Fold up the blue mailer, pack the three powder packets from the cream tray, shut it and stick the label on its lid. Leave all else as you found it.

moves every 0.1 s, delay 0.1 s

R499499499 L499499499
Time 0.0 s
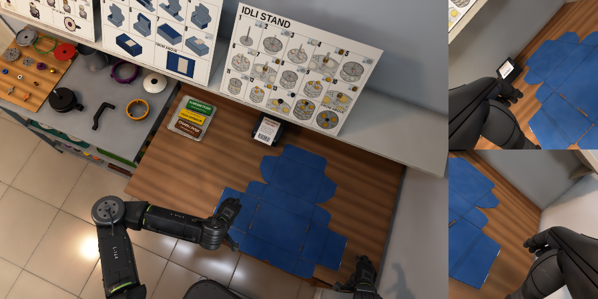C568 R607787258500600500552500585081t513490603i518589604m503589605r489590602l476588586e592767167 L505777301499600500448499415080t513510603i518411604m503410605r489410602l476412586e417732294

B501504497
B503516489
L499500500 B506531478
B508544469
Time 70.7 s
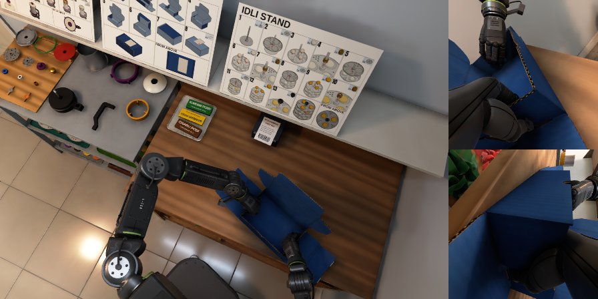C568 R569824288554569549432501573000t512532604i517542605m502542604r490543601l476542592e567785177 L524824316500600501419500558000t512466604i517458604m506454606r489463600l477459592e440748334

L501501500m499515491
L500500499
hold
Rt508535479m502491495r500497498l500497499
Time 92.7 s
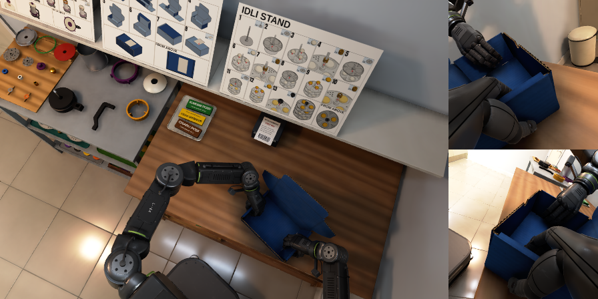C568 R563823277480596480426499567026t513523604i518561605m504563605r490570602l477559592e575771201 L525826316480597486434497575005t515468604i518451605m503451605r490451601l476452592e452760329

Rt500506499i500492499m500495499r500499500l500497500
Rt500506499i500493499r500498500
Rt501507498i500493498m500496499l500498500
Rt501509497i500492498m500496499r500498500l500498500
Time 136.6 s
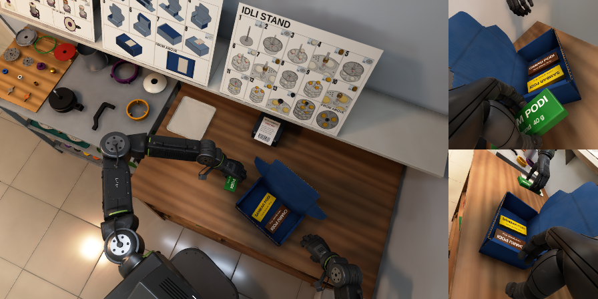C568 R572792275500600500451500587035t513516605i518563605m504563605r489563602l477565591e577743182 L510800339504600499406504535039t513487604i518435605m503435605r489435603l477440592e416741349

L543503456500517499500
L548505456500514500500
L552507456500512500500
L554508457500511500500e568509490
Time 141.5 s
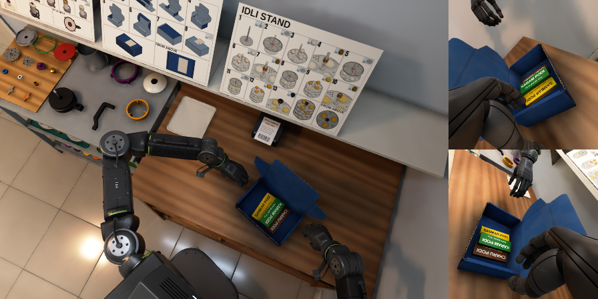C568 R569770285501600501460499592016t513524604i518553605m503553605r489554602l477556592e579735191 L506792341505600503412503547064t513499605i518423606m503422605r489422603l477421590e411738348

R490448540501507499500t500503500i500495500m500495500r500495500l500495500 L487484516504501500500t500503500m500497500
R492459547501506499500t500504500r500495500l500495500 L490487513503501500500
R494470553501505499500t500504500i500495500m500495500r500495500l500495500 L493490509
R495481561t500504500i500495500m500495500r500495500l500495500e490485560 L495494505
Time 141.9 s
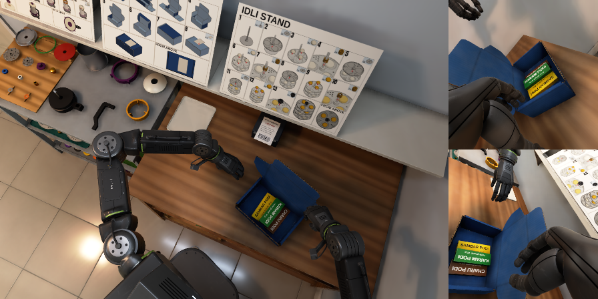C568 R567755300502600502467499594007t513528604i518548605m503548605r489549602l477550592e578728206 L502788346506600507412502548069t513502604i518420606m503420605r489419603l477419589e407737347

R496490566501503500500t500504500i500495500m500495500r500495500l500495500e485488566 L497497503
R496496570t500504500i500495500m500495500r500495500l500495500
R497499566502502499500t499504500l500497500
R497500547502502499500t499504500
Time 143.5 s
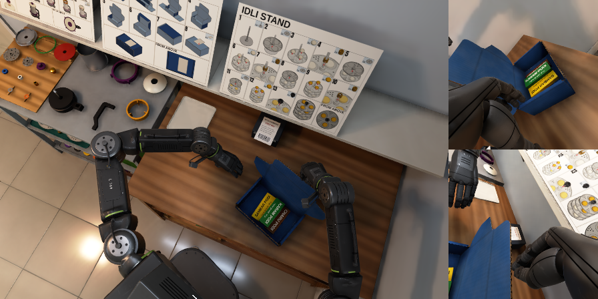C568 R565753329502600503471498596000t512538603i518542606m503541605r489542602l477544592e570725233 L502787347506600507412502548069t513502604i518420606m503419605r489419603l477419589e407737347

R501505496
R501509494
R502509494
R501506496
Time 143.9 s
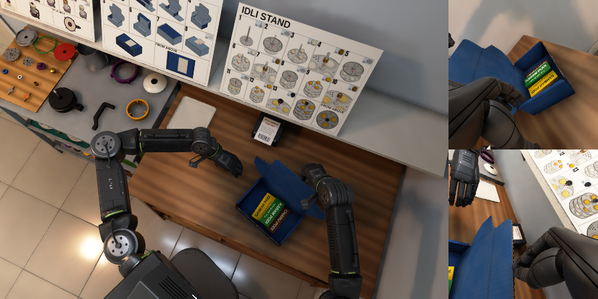C568 R565755328502600503471498596000t512538603i518542605m503541605r489542602l477544592e571726232 L502787347506600507412502548069t513502604i518420606m503419605r489419603l477419589e407737347

hold
hold
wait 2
R500500498
R500502498
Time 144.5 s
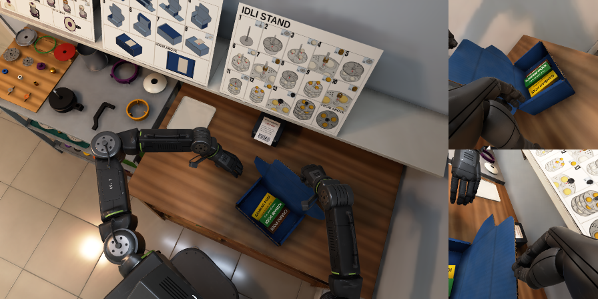C568 R565756328502600503471498596000t512538603i518542605m503541605r489542602l477544592e571726232 L502787347506600507412502548069t513502604i518420606m503419605r489419603l477419589e407737347

R500504498
R500505498
R500505498
R500499498
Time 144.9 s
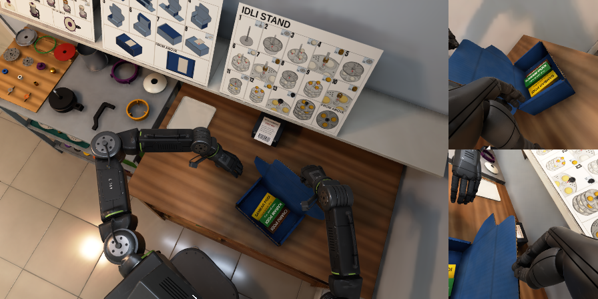C568 R565757328502600503471498596000t512538603i518542605m503540604r489542602l477544592e571727232 L501787347506600507412502548069t513502604i518420606m503419605r489419603l477419589e407737347

hold
hold
hold
hold
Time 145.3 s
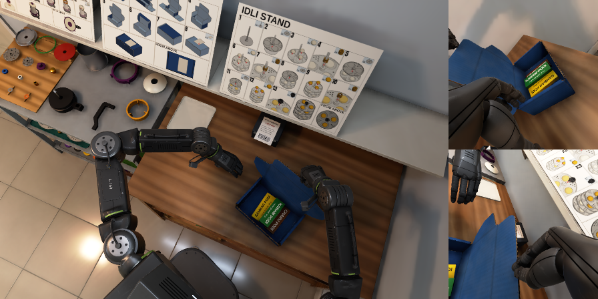C568 R566757327502600503471498596000t512538603i518542605m503541605r489542602l477544592e571727232 L502787347506600507412502548069t513502604i518420606m503419605r489419603l477419589e407737347

hold
R500500498
R500501498499500500500
hold
R500501498
hold
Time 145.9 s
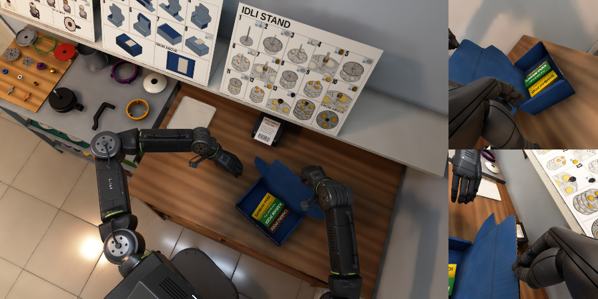C568 R566757327502600502471499596000t512538603i518542605m503540604r489542602l477544592e571727232 L501787347506600507412502548069t513502604i518420606m503419605r489419603l477419589e407737347

hold
R494502492503500498500
R488503485506500495500
R482506479508500493500
R480510475509499491500
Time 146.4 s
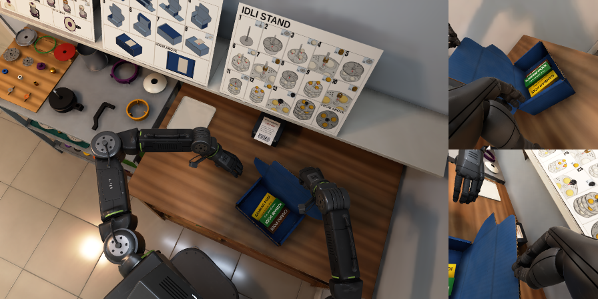C568 R563757325507600507471495595000t512538603i518542605m503540604r489542602l477544592e573727227 L501787347506600507412502548069t513502604i518420606m503419605r489419603l477419589e407737347

R478516474510498490500
R478523473511496489500
R479531475511493488500e509511469
R483539477510489486500
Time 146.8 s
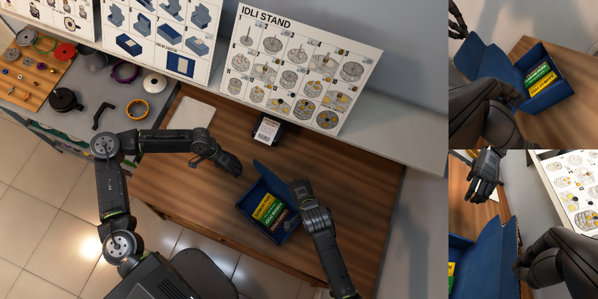C568 R556761317519596520466487593000t512538603i518542605m503539603r489542602l477544592e577728216 L501787346506600507412502548069t513502604i518420606m503419605r489419603l477419589e407737347

R488542481509486485500
R491541485509485484500
R494542491509486484500
R497542497509488483500
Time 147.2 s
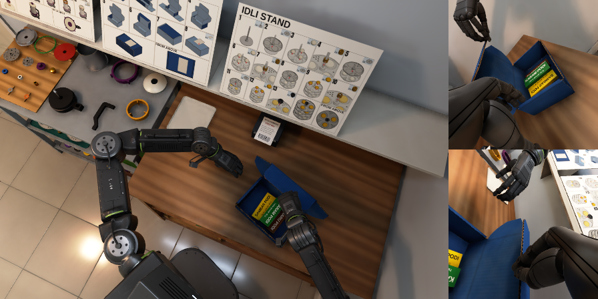C568 R553773313532589534450485585000t512538603i518542605m503539604r489542602l477544592e579735209 L502787346506600507412502548069t513502604i518420606m503419605r489419603l477419589e407738347

R502541503510492484500
R504539506510495486500
R499527501
R492512493503499497500
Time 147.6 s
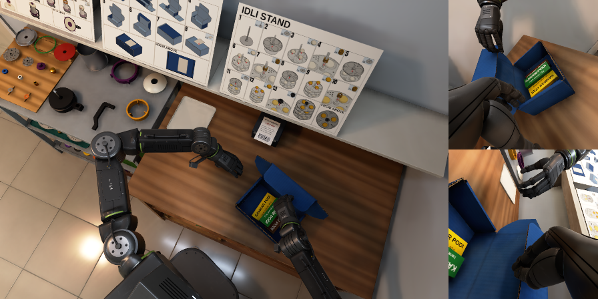C568 R554785314542579545442485580000t512538603i518542605m503540604r489542602l477544592e579744209 L502787346506600507412501548069t513502604i518420606m503419605r489419603l477419589e407738347

R486496484498500502500
R483487480494500506500
R487487484494500506500
hold
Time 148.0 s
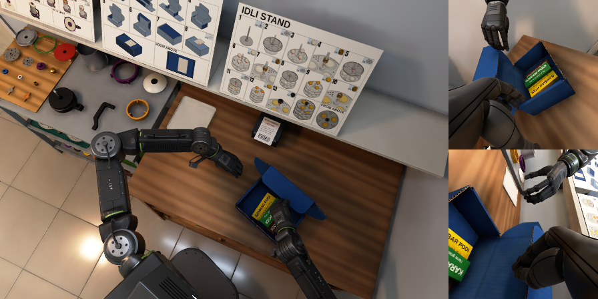C568 R550783309539582542442486580000t512538603i518542605m503540604r489542602l477544592e579743206 L501787346506600507412502548069t513502604i518420606m503419605r489419603l477419589e407738347

hold
hold
hold
R494496491e500496497
R491492482500501501500t502511496e501492489 L500500500
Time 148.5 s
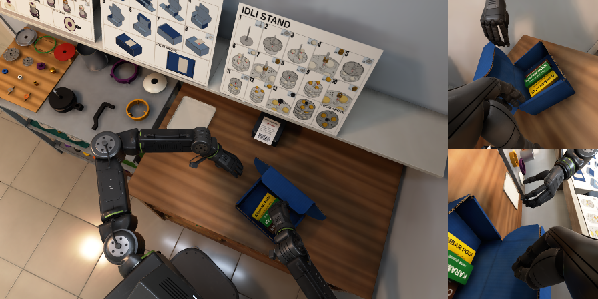C568 R549783309538583541442486581000t512538603i518542605m503540604r489542602l476544592e579742206 L502787346506600507412501548069t513502604i518420606m503419605r489419603l477419589e407737347

R502487469498503504500t502506498i499496498m500501500r500503500l500502500e502488472 L500500505
R518483460497506507500t501501500i499500499m500503500l501503500 L501500510
R534480455495509510500t501491501i500509501m499509501r501508500l500507500 L502500515
R541478453495510512500t501496501i500506501m500504501r500502500l500502500 L503500517
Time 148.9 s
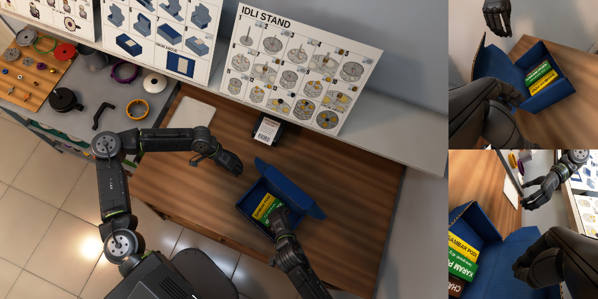C568 R550779299536585538446486583000t511536604i517542605m503542605r489544602l477546592e579738194 L502787349506600507412502548069t513502604i518420606m503419605r489419603l477419589e408738348

R544478455495511513500t501492501i500505499m500508501r500506500l500505500 L504500519
R545481458495510513500t501499501i500503500m501501500r500501500l500501500 L505500519
R546490466494507512500t500494500i500510500m501506500r500506500l500506500 L506501519500500499500
R548500475494503512500t500499500i500504500m500501500r500501500l500501500 L507502519500500498500
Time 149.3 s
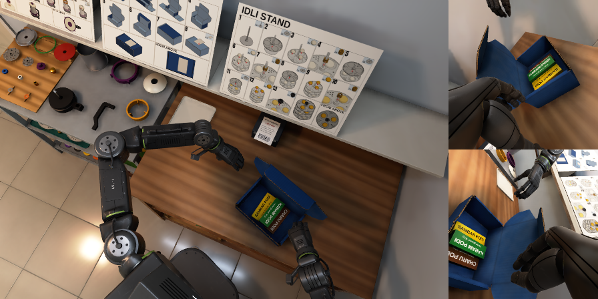C568 R564773285527592529458484589005t512530605i517547606m503549606r489549602l477550592e576735177 L503788355505600507412502548069t513502604i518420606m503419605r489419603l477419589e410739348

R551513488494497511500t500494500i500507500m500506500r500506500l500506500 L510504519499500496500
R553524500494493511500t500499500i500500499m500501500r500501500l501501500 L512506519498501495500
R554532509495489510500t500494500i500506500m500506500r500506500l500507500 L513507518497501494500
R554536514495488510500t500499500i500501500m500501500r500501500l500501500e510516543 L514507518497501494500
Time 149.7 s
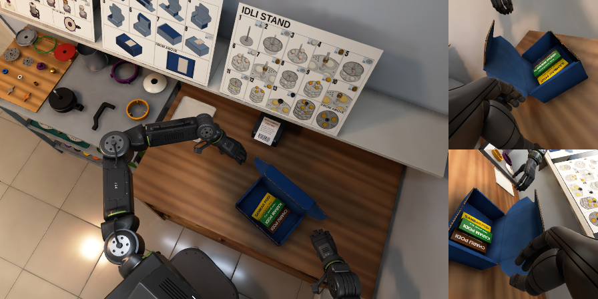C568 R580777281514596523457485589014t512526605i517553605m503553606r489554602l477555592e577738179 L507789361509599505413506549069t513502604i518420606m503419605r489419603l477419589e415741349

R554538517495487509500t500494500i500506500m500506500r500506500l500506500e509517553 L514507517497500494500
R550537516495488509500t500490500i500510500m500510500r500510500l500510500 L514507516497500494500
R535527512497491506500t500485500i500515500m500515500r500514500l500515500 L509505511
Rt500482500i500518500m500517500r500516500l500514499
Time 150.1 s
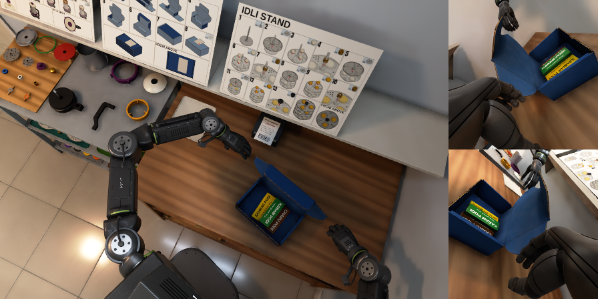C568 R598790286500598518447484583030t512518605i517561606m503561606r489562602l477564592e579744196 L512792367516599501414513549069t513502604i518420606m503419605r489419603l477419589e420744350

Rt500482500i500517500m500517500r500516500l501512498
R500500499r500512500 L499499499501500499500
Rl501505498
Rl500504498
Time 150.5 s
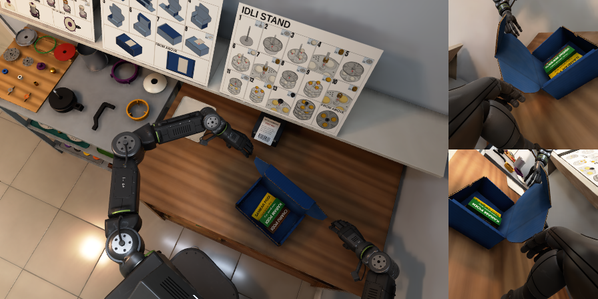C568 R600792287498598518445484582068t512499605i517580606m503580606r489580603l477578590e579745198 L512792368517598501414515549069t513502604i518420606m503419605r489419603l477419589e420744350

hold
hold
R492499506l499503499 L507499493e508497501
R487499511 L513499488e511496501
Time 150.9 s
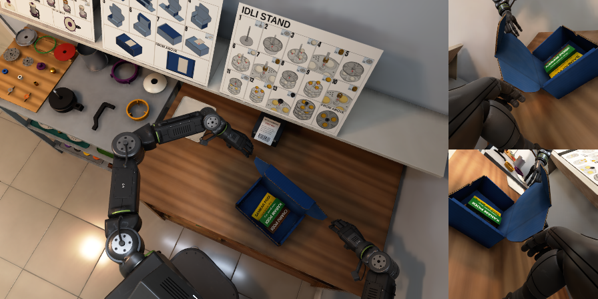C568 R600792288498598517445484582070t512498605i517580606m503581606r489581602l478579590e579745198 L513792368518598501414515549069t513502604i518420606m503419605r489419603l477419589e420744350

R485500514 L515499486
R488500511 L512500488
R492500506
hold
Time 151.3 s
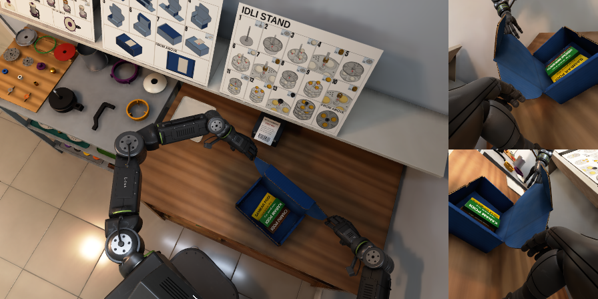C568 R597792292498598517445484582070t512498605i517581606m503580606r489581602l477581589e579745200 L517792365518598501414515549069t513502604i518420606m503420605r489419603l477419589e423743350

hold
Rm501503499
Lm501496499
Rm501504499
R495500498500501499500m501505499 L498499494500499501500m502495499
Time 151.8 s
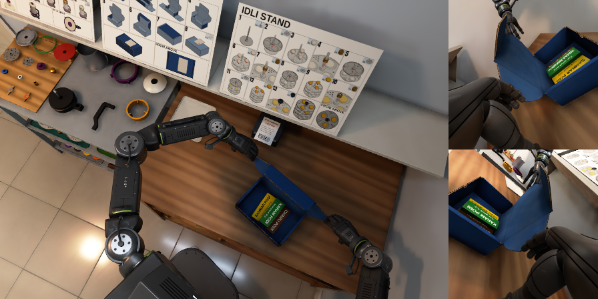C568 R596792292498598518445484582069t512498605i517581606m503577606r489581602l477581589e579745200 L517792364518598501414516548068t513502604i518420606m503422605r489419603l477419589e423743350

R489499494500505500500m501506499 L495499488500496500500
R483499490500508500500 L492498482500493500500m502494499
R478498488500510500500m502507498 L490498477500490500500
R474498489500511500500 L489499473500489500500m502492499
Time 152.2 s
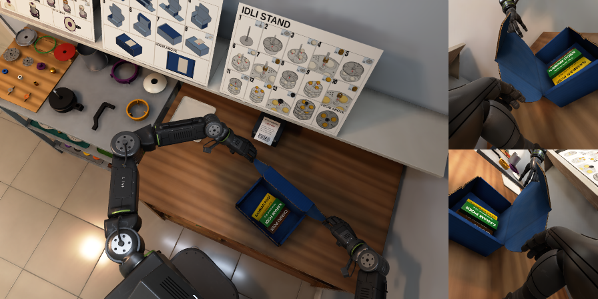C568 R593792289499598519452483586069t512498605i517581606m502577606r489581602l477581589e579744193 L515792361519598501411516541068t513502604i518420606m503423606r489419603l477419589e417743349

R470498489500513500500m503509498 L489499469500487500500
R466499491500515500500 L491500466499485500500m502492499
R463499493500516501500m502506499 L494500464499484500500
R461499497501515501500e498488486 L499500462499485500500e493488499
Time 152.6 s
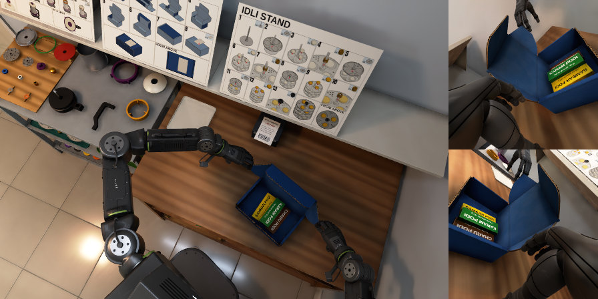C568 R583792286502598519467483593072t512498605i517581606m505583604r489581602l477581589e578742185 L512792351519598504405517526071t513502604i518420606m504416605r489419603l477419589e410740348

R461499502501512501500m500503500e499488495 L504500461499488499500e502490500
R463499507501508501500m500502500 L510500463499492499500m500499500
R464499513m500500501 L515501465m500501500
R475498509 L511500476
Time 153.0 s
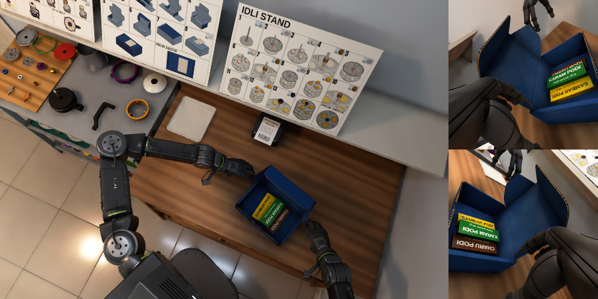C568 R572792287503598519478482596072t512498605i517581606m504584605r489581602l477581589e578739184 L515792339519598505403518515071t513502604i518420606m504416605r489419603l477419589e412738348

R492498496m500499501 L496500492m500501500
R511498482500499500500 L482499509500501500500m500501500
R523497474500498500500m500499500 L474498522500502500500m500501500
R534494476500494500500 L476494533500505500500m501502500
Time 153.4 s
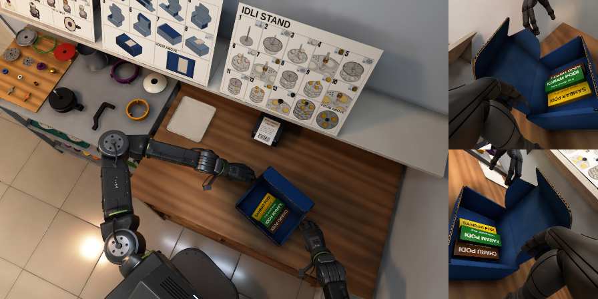C568 R572792285503598519478482596071t512498605i517581606m504582606r489581602l477581589e577739181 L512792340519598505403518515070t513502604i518420606m503418605r489419603l477419589e408738348

R543488485500489500500 L483489544500511501500
R542483502501488503500m499499500 L499483544497511499500m500501500
R532479522504493507500 L520479534493507496500
R518477541506500512500e508501539 L540477520489500492500e535502507
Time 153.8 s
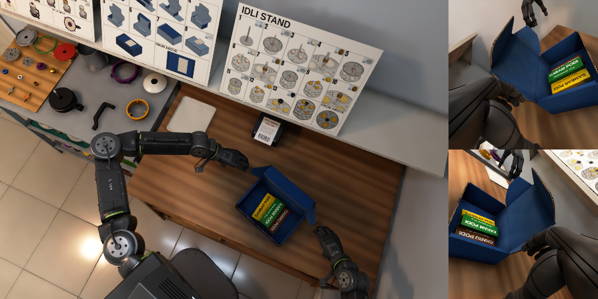C568 R585787283497598520468480593071t512498605i517581606m503581605r489581602l477581589e577740182 L510788353520598500405519524070t513502604i518420606m504419605r489419603l477419589e408738348

R508477552508506515500m500499500e507502546 L552478509486494491500e543500509
R501477558508509517500e505501549 L558478504484491490500
R498477561509511518500 L561477502483489490500
R497481552507510515500 L551481502485491492500
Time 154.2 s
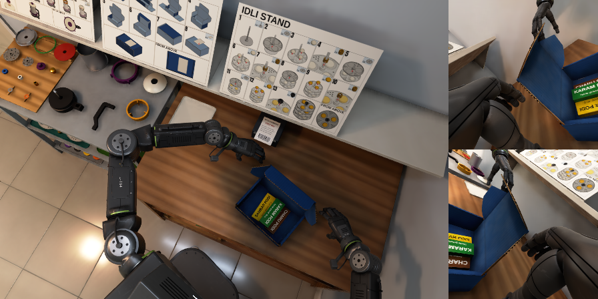C568 R586780302482594529480468592070t512498605i517581606m503581605r489581602l477581589e579741197 L528781355530594486406532513070t513502604i518420606m504419605r489419603l477419589e422739350

R498488533 L533488500
R498494515 L514494499496497497500
hold
hold
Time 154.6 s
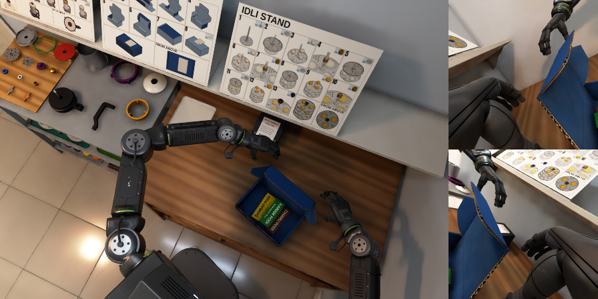C568 R586777310476591533488463592070t512498605i517581606m503581605r489581602l477581589e579741204 L537778356535591479407537506070t513502604i518420606m504419605r489419603l477419589e428740350

R499499499501500500500
hold
hold
hold
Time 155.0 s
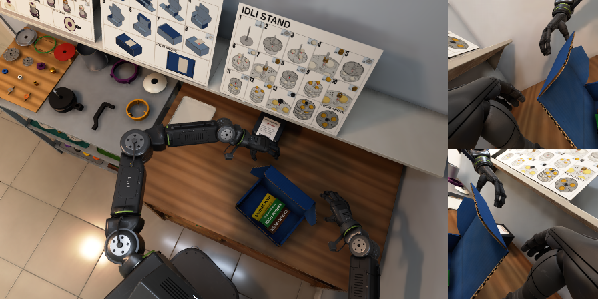C568 R586777310476591534488462592070t512498605i517581606m503581605r489581602l477581589e579742204 L537778356535591480407537505070t513502604i518420606m504419605r489419603l477419589e428740350

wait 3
L499499499
hold
hold
R493502500 L500501493
R488504501 L502503488
R484507502 L504505483
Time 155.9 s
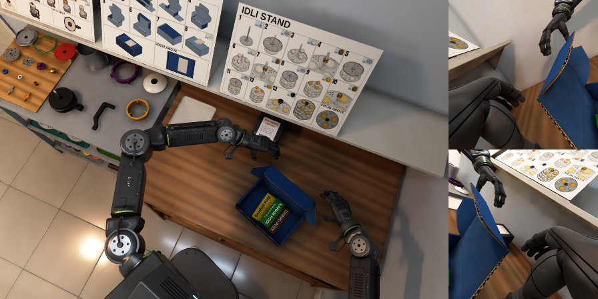C568 R585777311476591534488462592070t512498605i517581606m503581605r489581602l477581589e579742203 L537778355535591480407537505070t513502604i518420606m504419605r489419603l477419589e428740350

R483507503 L505505482
R483505503 L504503482
R483503502 L502500483
R484501502 L502499483
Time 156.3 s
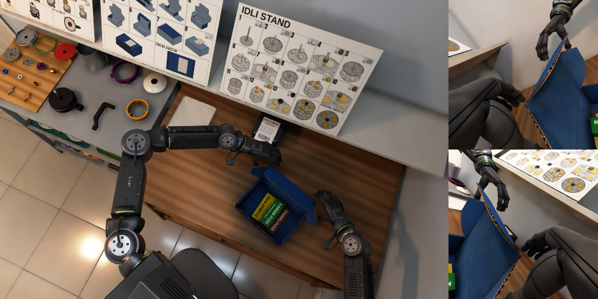C568 R580780312476591534488462592070t512498605i517581606m503581605r489581602l477581589e579742203 L539779349535591480407537505070t513502604i518420606m504419605r489419603l477419589e429739350

R484500502 L502499484
R485499504t501501500 L505499485
R486499505 L507499486
R487499507t502502500e499500505 L508499486e511492499
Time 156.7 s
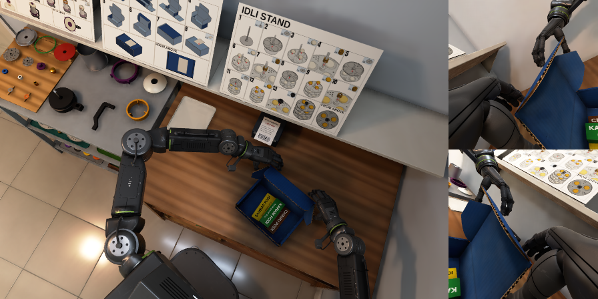C568 R575780313476591534488462592071t511496604i517581606m503581605r489581602l477581589e579741204 L540779345535591480407537505071t512503604i518420606m504419605r489419603l477419589e430738350

R488500508e500494509 L508499487t502498500
R491500506 L506499491t502497501
Rt502504500 Lt502496501
hold
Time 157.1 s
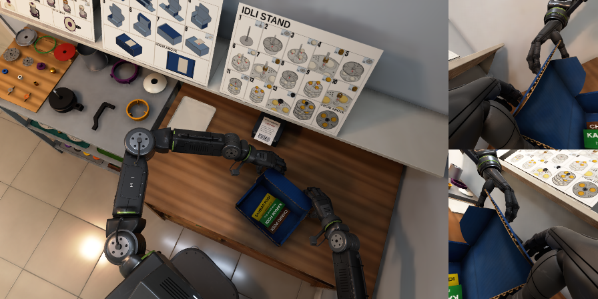C568 R572780315476591534488462592073t512495604i517581606m503581605r489581602l477581589e579739206 L542779341535591480407537505073t511505604i517420606m504419605r489419603l477419589e432735350

Rt502506501 Lt503494501
Rt502505501
Lt503494501i501499499
Rt502505501
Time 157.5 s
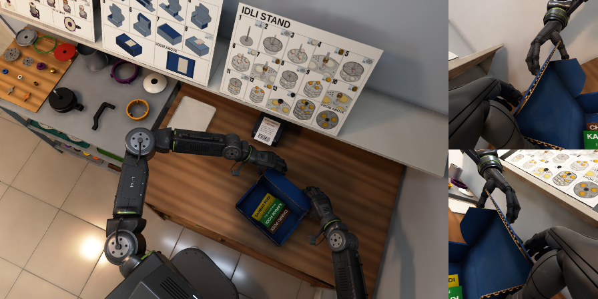C568 R572780315476591534488462592071t513497604i517581606m503581605r489581602l477581589e579739206 L542779341535591480407537505071t512503604i517420606m504419605r489419603l477419589e432735350

Rt502505501 L499499498t502494501
hold
Rt502505501 Li501501501
hold
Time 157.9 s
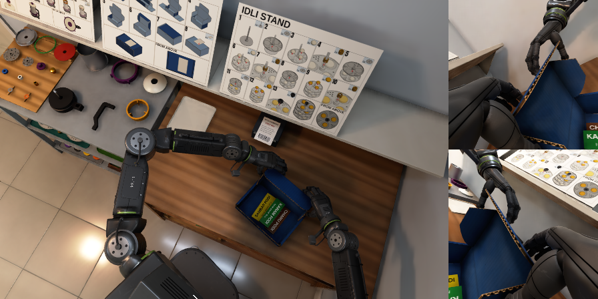C568 R572780315476591534488462592071t513497604i517581606m503581605r489581602l477581589e579739206 L542779341535591480407537505071t513502604i518418605m504419605r489419603l477419589e432735350

Rt501505501
Rt501505501
hold
R495499497503500497500 L498499495503499497500i500502500
R491499494507500494500 L495500490506499494500
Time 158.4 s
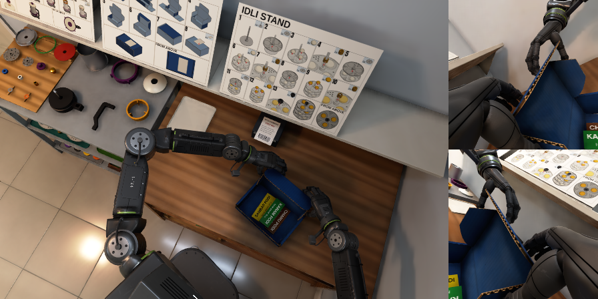C568 R572780315476591534488462592070t513498605i517581606m503581605r489581602l477581589e579739206 L542779341535591480407537505071t513502604i518418605m504419605r489419603l477419589e432735350

R487501489511500490500 L491501484511499490500
R484503485514500488500 L488503476513501487500e502453493
R481506482515500486500 L484504474515501485500e512436486
R479508480517499484500 L480506477517501484500t502495501i501501501e516442484
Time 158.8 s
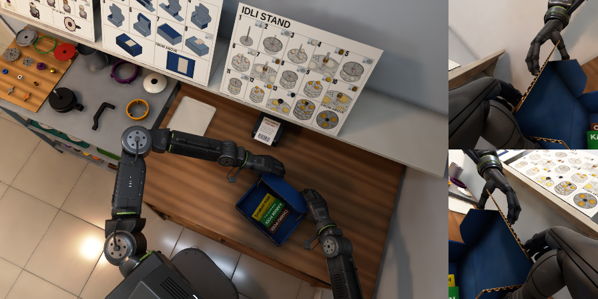C568 R568780312486588545483453587070t513498605i517581606m503581605r489581602l477581589e579739199 L540780336545589490412546510070t513502605i517419605m504419605r489419603l477419589e432722348

R478509479518499484500t500505501e498468490 L478509481518499484500i502501501e508468490
R478510478518499484500t500504500 L478511482519499484500t501495500e501495498
R482508482514500487500 L482510486515499487500t500496500e496508503
R489506489509500492500t501503500 L488506491t499497500i502503500e497510503
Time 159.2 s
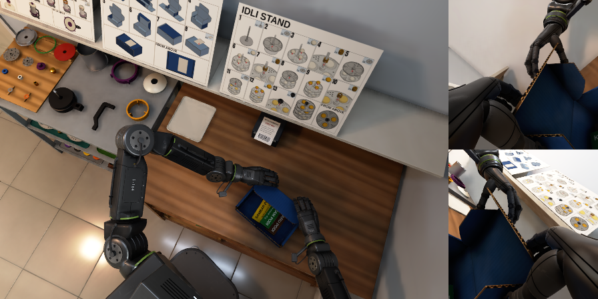C568 R563783306500579561473441576069t512499605i517581606m503581605r489581602l477581589e579729195 L535782330561579507421559520069t515500605i518418606m504419605r489419603l477419589e433715346

Ri501499500 Le499506502
R499501499501500499500 Lt499498500i501504500
R499500499i501498500 Lt499498500
Rt501502501 Lt498498500
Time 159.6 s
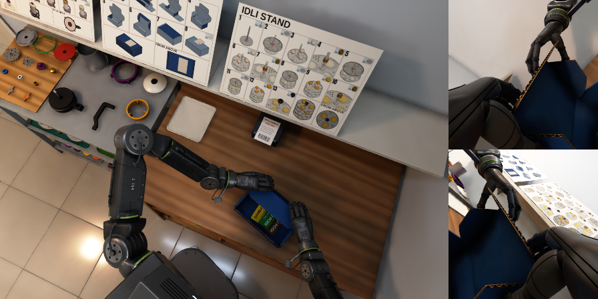C568 R561784305504575565471438573069t513499604i518582605m503581605r489581602l477581589e578728195 L533783329564576511424561522069t514501604i518419605m504419605r489419603l477419589e432716346

Ri501498500 L499500499i500504501
hold
Lt499497501
Rt500502500i500498500
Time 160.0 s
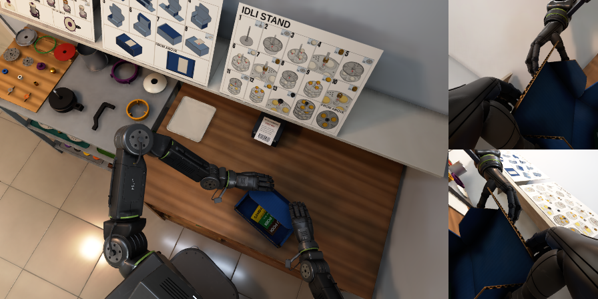C568 R561784305504576565471439573070t513498605i518581605m503581605r489581602l477581589e578728195 L533783329564576511424561522070t512502604i518419605m504419605r489419603l477419589e432716346

R496503496503500497500e501508497 L496504496504500497500t500497501
R491508490508499493500e501517491 L491509490509500492500e498517505
R487513485513500489500e502526487 L487514485513500488500e495529508
R485516483516500486500e501533485 L485517483515500486500e491539510
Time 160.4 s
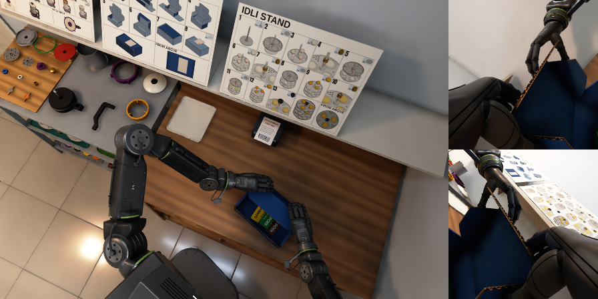C568 R560785303507573568468437570070t512498604i518580605m503581605r489581602l477581589e579732193 L531785328567572515427563526070t511502605i518420605m504419605r489419603l477419589e431720348

R485517484516500485500e500536486 L486518484516500485500i500503500e492543509
R485518485516500485500t501503500e499537488 L486519485516500485500t502497501i500502500e493545507
R486519486516500485500t502503500e498537491 L487520486516500485500e494546506
R487520487516500486500i500499501e496538493 L488521488516500485500e495547503
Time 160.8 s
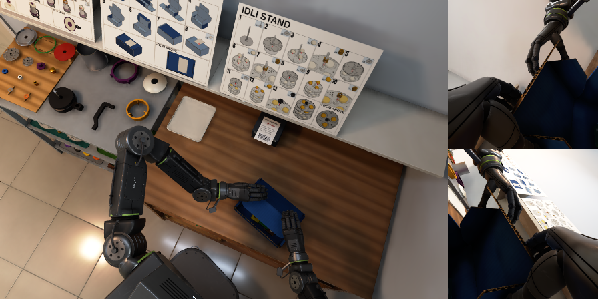C568 R556790298518557580457431559070t512498604i518580605m503581605r489581602l477581589e579743188 L527790323578557526437568537069t511502605i518421605m504419605r489419603l477419589e429733350

R490517490513500488500 L490517491513500488500t502497500i500501500e495537501
R493510494 L494511494t503497500e499523500
R496504497504499497500t502503501i500499500 Le500510500
Li500500501
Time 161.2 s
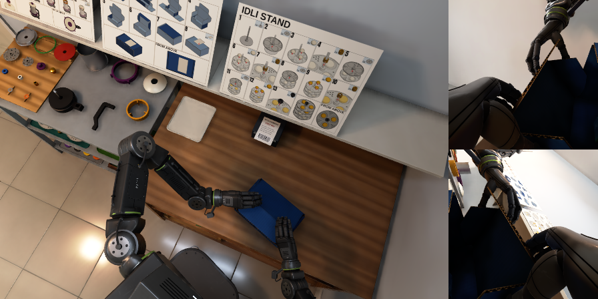C568 R554795296524543587449430550070t512498604i517580606m503581605r489581602l477581589e578751187 L525794321584544533445570546069t512502605i518421605m504419605r489419603l477419589e428743350

hold
R499500500500500500500 Li500499500
Rt503503501
Rt503500501i501503500m500503500r500503500l500503499 Lt503501500i500496499m500497500r500497500l500497499
R500500498499500500500i501504500 L498499499500499501500t503502501e496502500
